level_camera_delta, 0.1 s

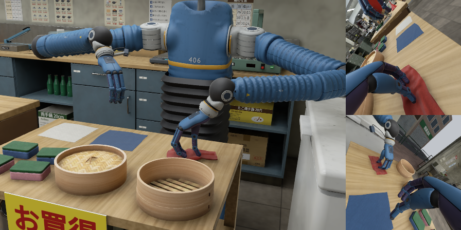R -195 317 1201, 4 100 -8, 45 -9 -89, 39, tips 15 14 144, 23 69 142, 6 68 142, -10 69 138. L 77 463 1077, 5 100 0, 100 -5 2, 32, tips 15 -17 144, 23 -64 142, 6 -65 142, -11 -64 138. Camera 1229, 1 30 96, 100 -3 0

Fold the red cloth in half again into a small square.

R500500500500500500500t500500500i500500500m500500500r500501500 L498503500500500497489t500489501i500504499m500502499r500504500
